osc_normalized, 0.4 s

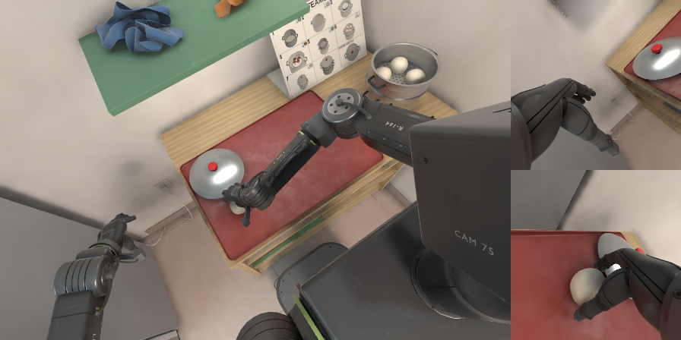R 442 138 25, 0 0 -100, 87 49 0, 76, tips 13 -5 105, 20 84 106, 6 84 106, -8 34 55, -18 33 50. L 449 406 208, 9 -1 -100, -99 14 -9, 81, tips 13 10 103, 18 -89 104, 3 -90 105, -11 -90 102, -24 -88 86. Base. Camera 133 146 793, 44 -15 -89, -53 -84 -13

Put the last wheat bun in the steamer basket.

[0.000, 0.000, 0.000, 0.000, 0.000, 0.000, -0.56, 0.001, 0.048, 0.001, 0.000, -0.041, 0.000, 0.000, -0.054, 0.000, 0.000, 0.000, 0.000, 0.000, 0.000, 0.000, 0.000, 0.000, 0.000, 0.000, 0.000, 0.000, -1.00, 0.000, 0.000, 0.000, 0.000, 0.000, 0.000, 0.000, 0.000, 0.000, 0.000, 0.000, 0.000, 0.000, 0.000, 0.000, 0.000, 0.000, 0.000]
